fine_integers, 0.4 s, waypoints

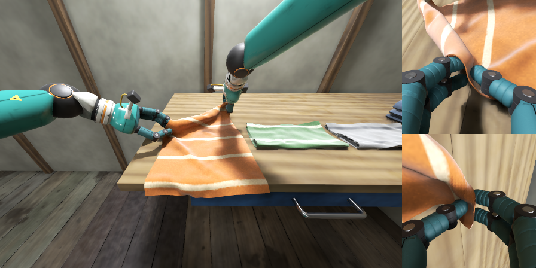R 725 -109 879, 71 -5 -71, 71 0 71, 2, tips 0 -10 144, 12 10 146, -12 9 146. L 559 103 862, 37 -79 -49, -90 -18 -39, 2, tips 0 10 145, 12 -9 146, -12 -8 146. Base. Head 0 32. Camera 198 0 1067, 85 0 -53, 0 -100 0
72461,-10917,87928,17619,17284,6750,202,0,-967,14407,1152,977,14561,-1152,914,14560,55915,10277,86230,17138,-17564,13578,168,0,1017,14471,1152,-912,14602,-1151,-810,14588,0,0,0,-15,5581

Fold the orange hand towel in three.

72491,-10904,87930,17620,17284,6752,1374,0,-1699,14549,1151,1617,14657,-1151,1574,14630,55914,10294,86226,17139,-17565,13580,1317,0,1713,14528,1152,-1598,14648,-1152,-1584,14659,11,1,0,-15,5564
